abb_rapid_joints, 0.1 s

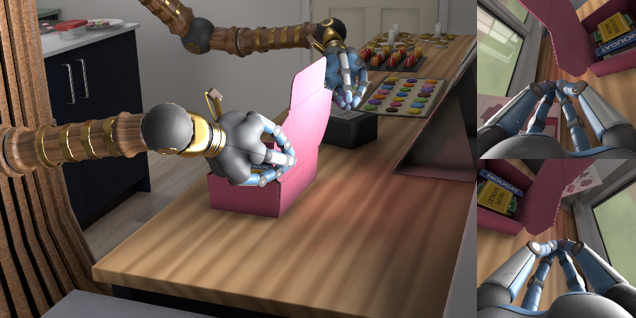R joints 60 39 -68 85 92 -63 26, 788 -200 972, 40 81 -43, 90 -44 0, 0, tips 0 -8 180, 10 1 181, -1 9 181, -11 0 179. L joints 58 42 -66 80 96 -66 21, 798 226 972, 37 -83 -42, -91 -40 0, 6, tips 0 13 181, 9 0 181, 0 -13 183, -10 0 181. Torso joints 418. Base. Camera 1202 -1338 1411, -38 86 -34, 92 39 -5
T_ROB_R: MoveAbsJ [60.0,39.2,-68.4,85.2,91.8,-62.9,26.5], vmax, fine, tool0;
T_ROB_R: g_MoveTo 0.0;
T_ROB_R: Set_thumb [0.0,-8.5,179.5];
T_ROB_R: Set_index [9.6,0.7,180.5];
T_ROB_R: Set_middle [-0.6,9.3,180.6];
T_ROB_R: Set_ring [-10.7,0.1,179.4];
T_ROB_L: MoveAbsJ [57.9,41.6,-65.5,79.5,96.0,-66.4,21.3], vmax, fine, tool0;
T_ROB_L: g_MoveTo 6.3;
T_ROB_L: Set_thumb [0.0,12.6,181.3];
T_ROB_L: Set_index [9.2,-0.5,180.8];
T_ROB_L: Set_middle [0.0,-13.3,182.6];
T_ROB_L: Set_ring [-9.8,-0.5,180.8];
Set_torso [417.7];
Set_base [0.0,0.0,0.0];

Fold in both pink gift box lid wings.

T_ROB_R: MoveAbsJ [59.9,38.8,-68.6,86.2,91.0,-62.5,27.5], vmax, fine, tool0;
T_ROB_R: Set_thumb [0.0,13.7,165.4];
T_ROB_R: Set_index [-24.1,-0.4,156.6];
T_ROB_R: Set_middle [0.4,-24.5,156.7];
T_ROB_R: Set_ring [19.8,0.0,158.1];
T_ROB_L: MoveAbsJ [57.6,41.2,-65.7,80.2,95.4,-65.9,22.0], vmax, fine, tool0;
T_ROB_L: g_MoveTo 0.2;
T_ROB_L: Set_thumb [0.0,-3.8,171.1];
T_ROB_L: Set_index [-13.3,0.1,166.3];
T_ROB_L: Set_middle [0.0,13.3,166.0];
T_ROB_L: Set_ring [13.3,0.1,166.3];
Set_base [-0.2,0.0,0.0];
